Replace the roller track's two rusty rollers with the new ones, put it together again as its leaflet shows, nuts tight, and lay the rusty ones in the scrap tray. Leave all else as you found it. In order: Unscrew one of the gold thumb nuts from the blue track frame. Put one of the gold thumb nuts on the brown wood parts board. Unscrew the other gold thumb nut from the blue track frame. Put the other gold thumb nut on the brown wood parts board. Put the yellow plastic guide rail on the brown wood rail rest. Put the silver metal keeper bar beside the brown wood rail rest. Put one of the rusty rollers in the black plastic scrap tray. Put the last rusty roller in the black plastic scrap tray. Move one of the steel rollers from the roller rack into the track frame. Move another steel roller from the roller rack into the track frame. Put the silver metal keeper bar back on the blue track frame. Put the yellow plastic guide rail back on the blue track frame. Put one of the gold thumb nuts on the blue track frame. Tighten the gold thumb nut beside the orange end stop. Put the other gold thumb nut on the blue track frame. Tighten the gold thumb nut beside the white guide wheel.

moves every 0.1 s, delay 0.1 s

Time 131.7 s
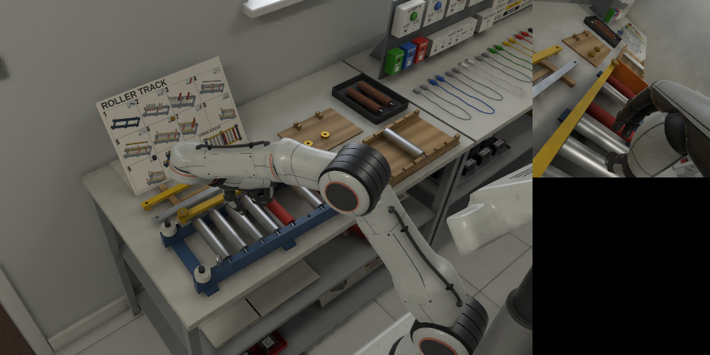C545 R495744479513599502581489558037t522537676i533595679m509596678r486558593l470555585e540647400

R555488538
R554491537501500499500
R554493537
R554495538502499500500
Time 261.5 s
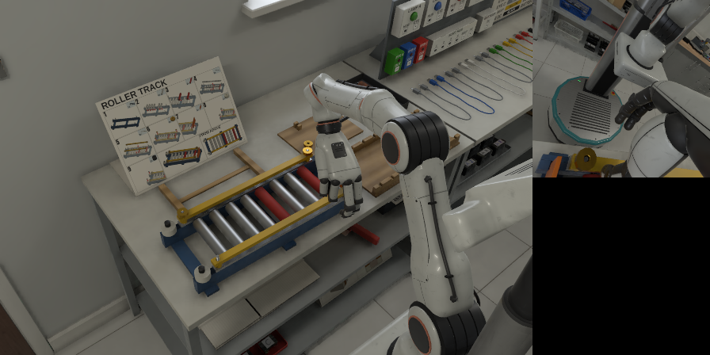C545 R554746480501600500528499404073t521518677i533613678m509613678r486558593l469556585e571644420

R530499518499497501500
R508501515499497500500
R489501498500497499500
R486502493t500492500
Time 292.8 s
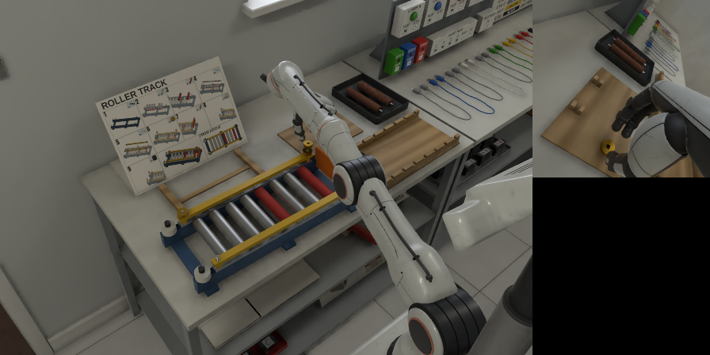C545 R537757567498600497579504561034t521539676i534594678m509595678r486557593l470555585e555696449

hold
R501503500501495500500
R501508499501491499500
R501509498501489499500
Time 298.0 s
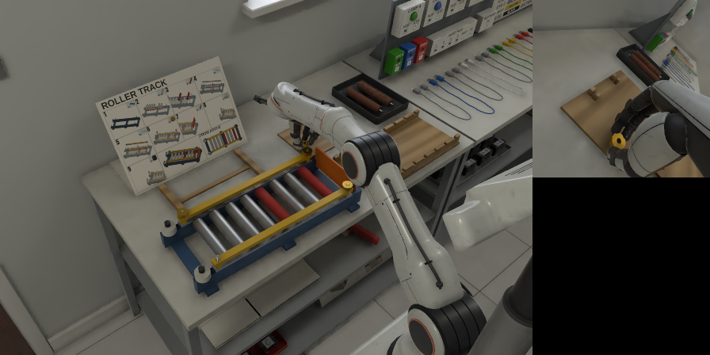C545 R533762562502600503562497579021t521546676i534588678m509588678r486561580l469559572e556671440

hold
hold
R496489488
R490478476
R483466466
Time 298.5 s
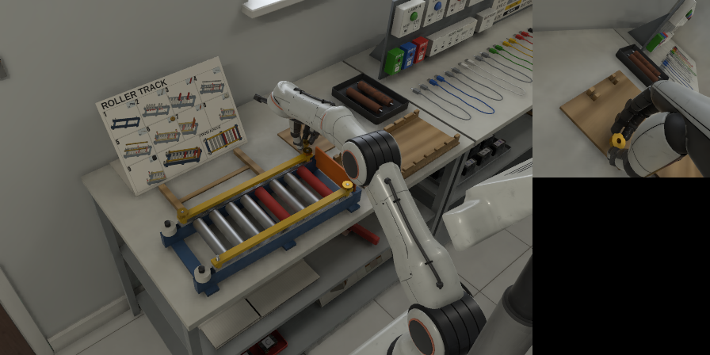C545 R532761560501600502562497578021t521546676i534588678m509588678r486561580l469559572e556669438

R479463459
R478462454
R477464451
R475469449
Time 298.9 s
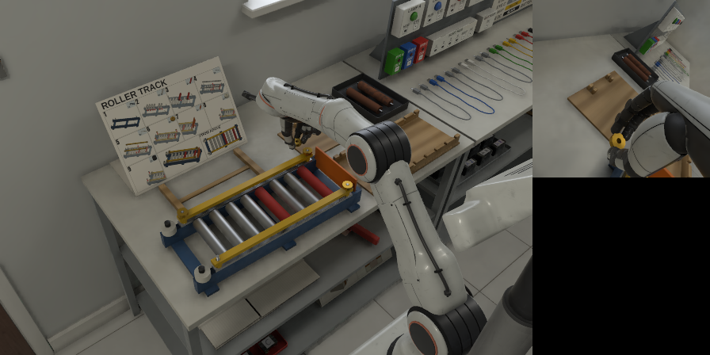C545 R524746544501600504562496578020t521546676i534588678m509588678r486561580l469559572e556654426

R474474447499501499500
R473481446
R472486444
R473493443
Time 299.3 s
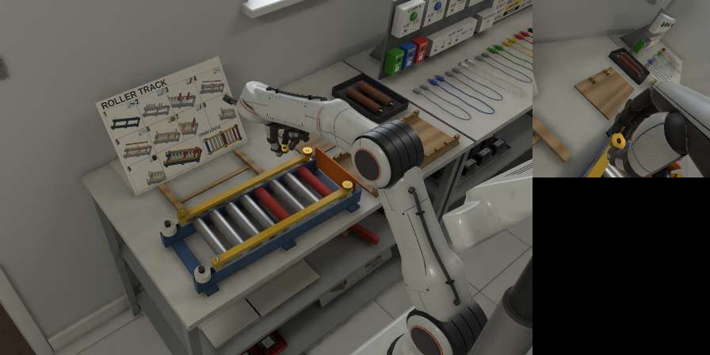C545 R513735522502600505563495578020t521546676i534588678m509588678r486561580l469559572e555643411

R472499440
R471500439
R472499440
R473499442
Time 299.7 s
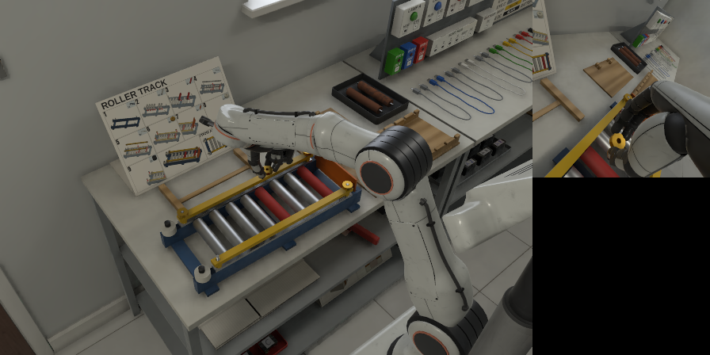C545 R501734496502600505563495578020t521546676i534588678m509588678r486561580l469559572e555637399

R474500443
R474502442
R474504441
R473506440499501500500
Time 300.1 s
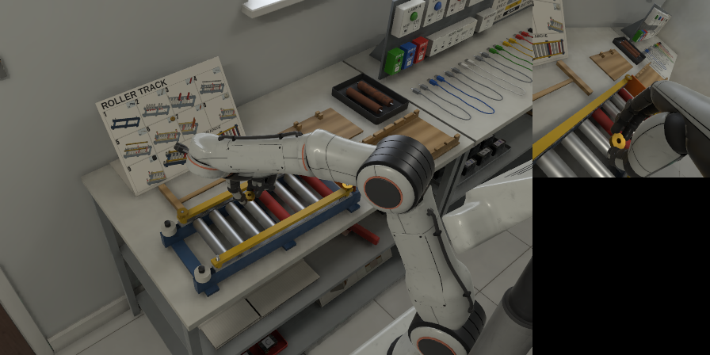C545 R489734472502600505563495578020t521546676i534588678m509588678r486561580l469559572e553635390

R473508441
R473509445t500513496m500493497r500501499
R475509452
R481508460
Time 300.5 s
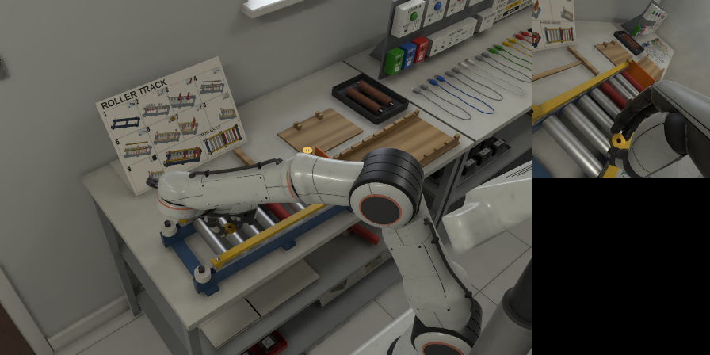C545 R477738447502600505564494577020t521546676i534588678m509588678r486561580l469559572e548636383

R488506471498500500500
R494502484
hold
hold
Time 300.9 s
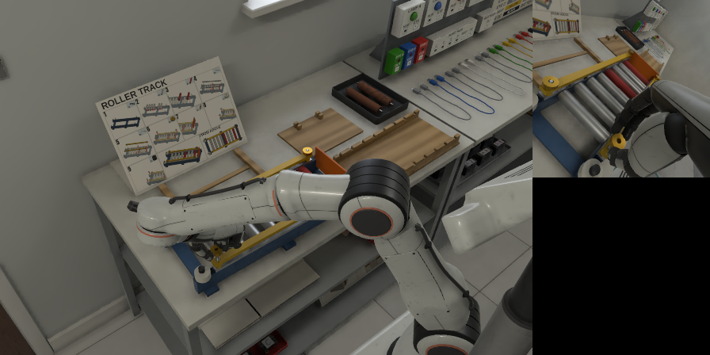C545 R471740435503600504564495577020t521546676i534587677m509588678r486561579l469559572e544638380

hold
hold
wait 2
R502499501
hold
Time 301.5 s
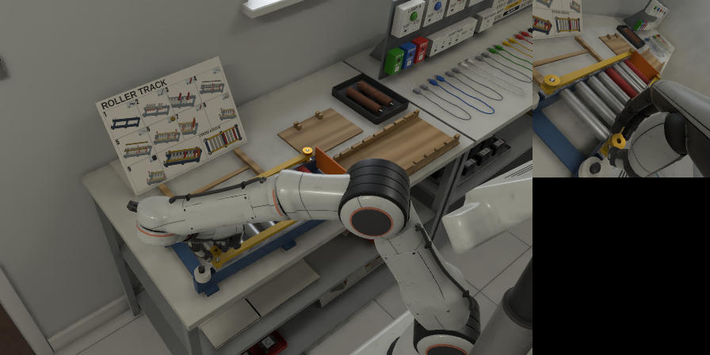C545 R471740434503600503564496577020t521546676i534587677m509588678r486561579l469559572e544638380

hold
hold
R502500499
R503500498499499501500
R502501498
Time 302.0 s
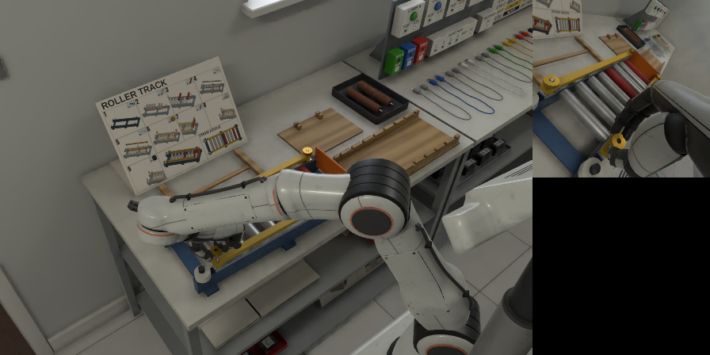C545 R471741435503600503563496577020t521546676i534587677m509588678r486561579l469559572e544637380

R502501499
R501502499
R501502499
R501503500
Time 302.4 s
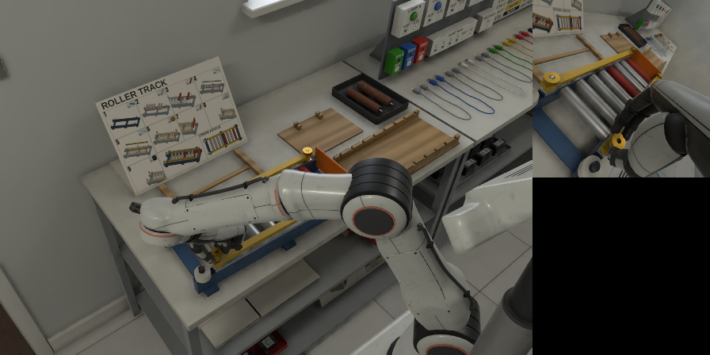C545 R471742434502600502563497578020t521546676i534587677m509588678r486561579l469559572e545637380

R502505500
R502505500
R501506499
hold
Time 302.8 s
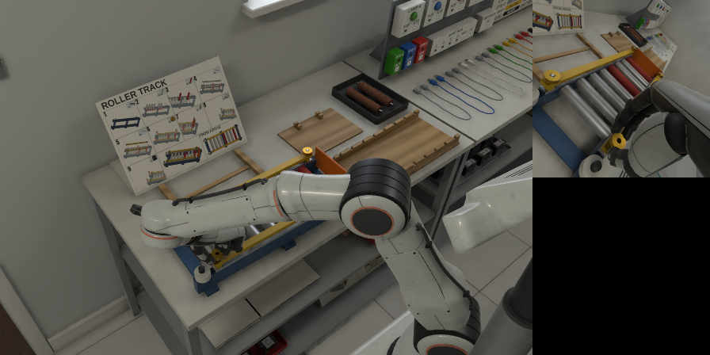C545 R471744434502600503563497578020t521546676i534587677m509589678r486561579l469559572e544637380

hold
hold
R502500499500508500500
R502500499501518500500
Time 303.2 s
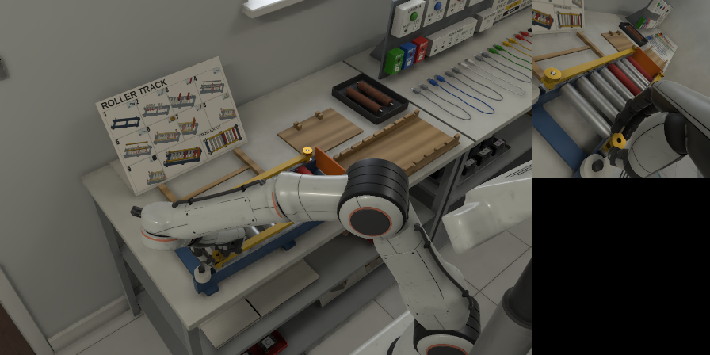C545 R471745434502600503563497578020t521547676i534588678m509589678r486561579l469559572e544638380

R501500500500532500500
R502500501499545501500
R502500501499551501500
R503500501499553501500
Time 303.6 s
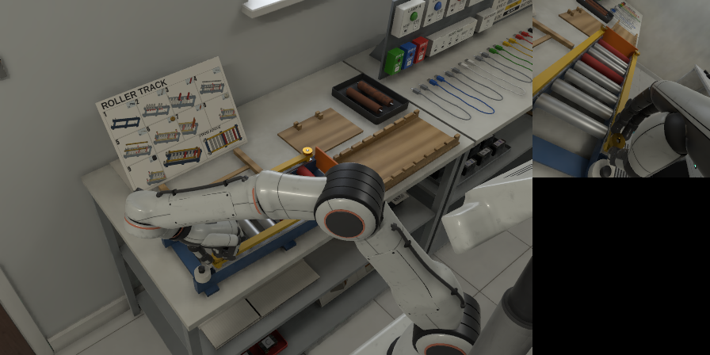C545 R471745434502600502590497542020t521546676i534588678m509589678r486561579l469559572e534645385

R503500501499553502500
R503500500499549502500t501510498i499496499m500494498
R503499499499530501500t500504500i500499500m500498500
R503497499499507501500t500500499i500501500m500501500
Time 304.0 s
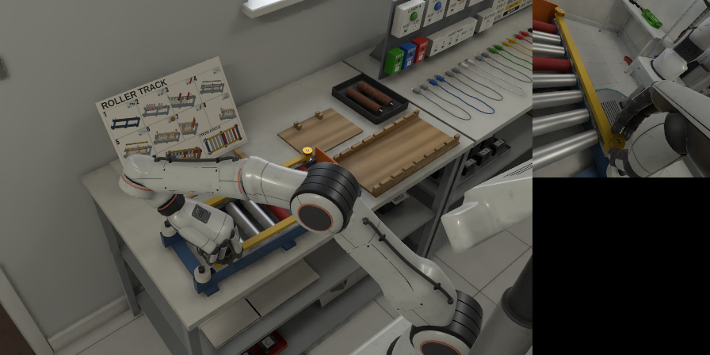C545 R471745435502600501594499467021t521545676i534587677m509588677r486561579l469559572e528655397

R503497499499486502500t500500499i500502500m500502500
R502498499499472501500t500503499i500499500m500500499
R502497499500459500500t500503500i500501500m500501500
R503497500501451500500t500499500i500503500m500503500
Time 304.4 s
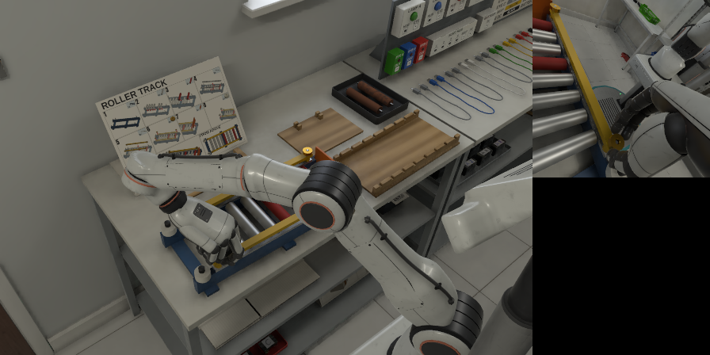C545 R472745434500600500598500478025t521543676i534588678m509589677r486561579l469559572e529653395

R508497504501448498500t500491500i500510500m500509501r500499502l500499502
R512498507502448496500t499483499i500516500m500514500r500499505l501497508
R510498508503453496500t499478499i500518500m500517500r500498505l500499506
R506497507503462497500t499479498i500515500m500515500r500497509l500499503
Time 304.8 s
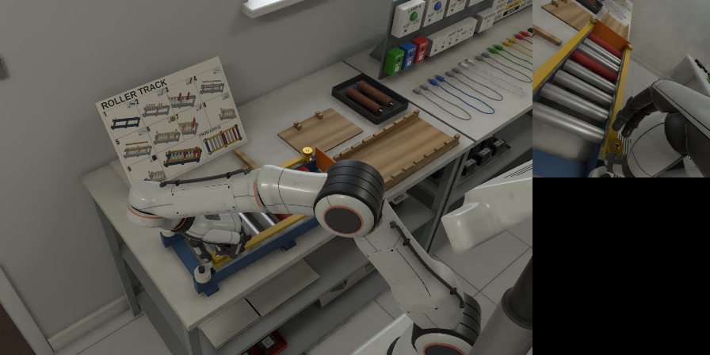C545 R474744436502600501586498550045t523532677i534598678m509598678r486560582l469557575e538642385

R502497505503478498500t499486499r500498507l500500502
R501498501t500499500r500501505l501500503
R500499500501498500500t500506501r500500503l500501504
R501499500l501500502
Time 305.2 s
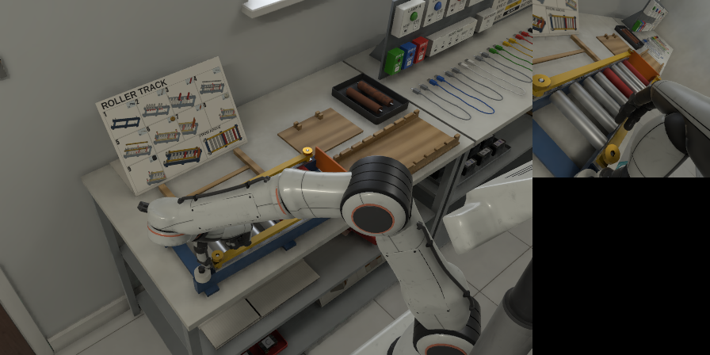C545 R475744438505600505563493577078t521513675i534613678m509612678r486558591l469557580e545637381

Rr500499502l500500502
Rl501499501
Rl501499501
R500499506l501499501
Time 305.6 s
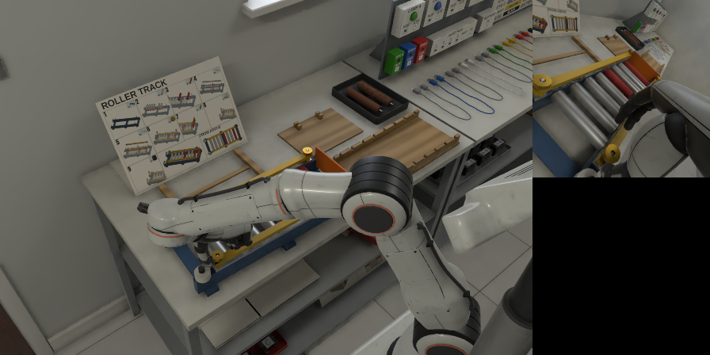C545 R475744438504600505563493578072t521519676i534613678m509613678r486558593l469557583e545637381

R498500518
R502500524l500499501
R510500522t501504500
R519500514t500508500l500500501
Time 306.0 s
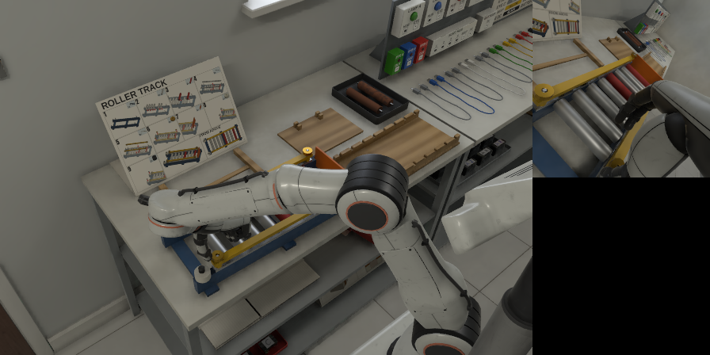C545 R475744445504600505563494578079t523513676i534613678m509613678r486557594l470555584e544638383

R525499505t497510500
R525499493t493510500
R522499482t487507500
R510499476500499500500t487500500
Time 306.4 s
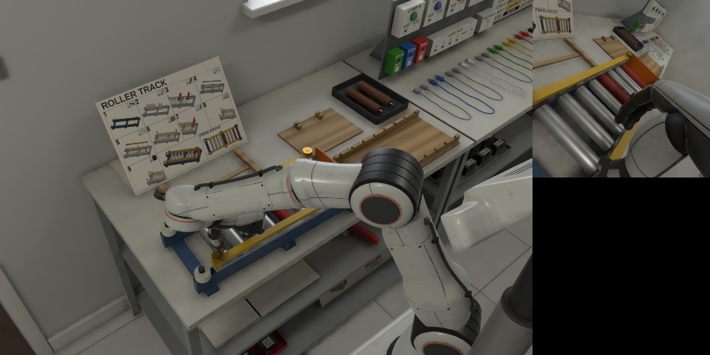C545 R484744447504600505564494577065t527527676i534613678m509613678r486557594l469555585e549635383

R495500476t492496500
R484501484t500495500
R479501496t504495500
R480500508
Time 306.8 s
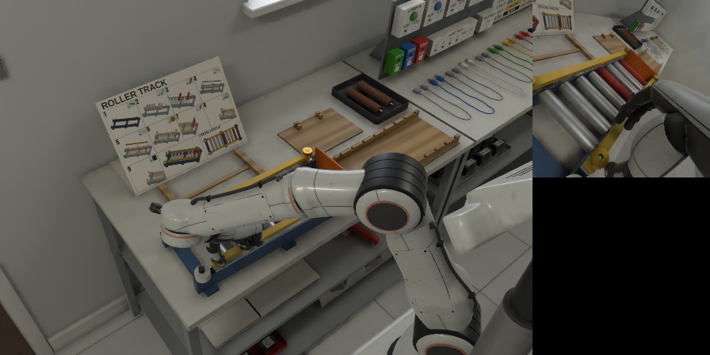C545 R480744438504600506563493577069t517522676i534613678m509613678r486557594l469555585e550635380

R485499517t506499500
R496499522
R508500522t506506500
R518500516t503508500
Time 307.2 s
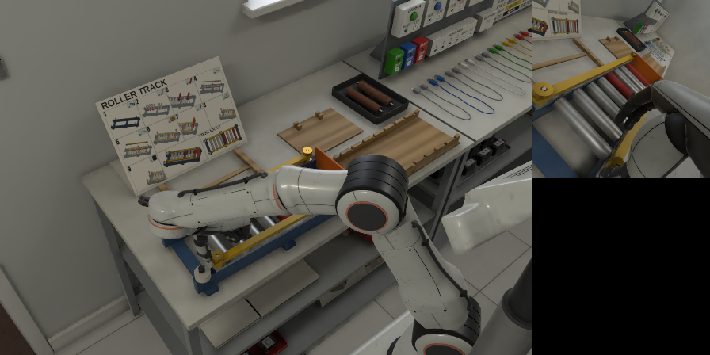C545 R475745445504600505563493578079t523513676i534613678m509613678r486557594l469555585e544638383

R524500506t499510500
R524499494t495509500
R520500483t490505500
R509500477t489498500
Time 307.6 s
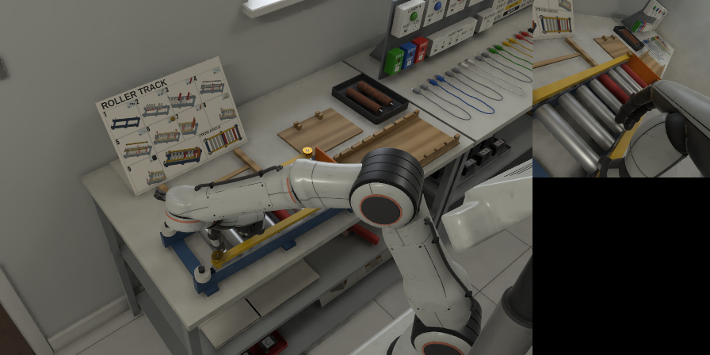C545 R483745447503600505564494577064t529527676i534613678m509613678r486557594l469555585e549635383

R495500476t491493500
R484500483t494491501
R478500496t498490501
R480500508t501494500
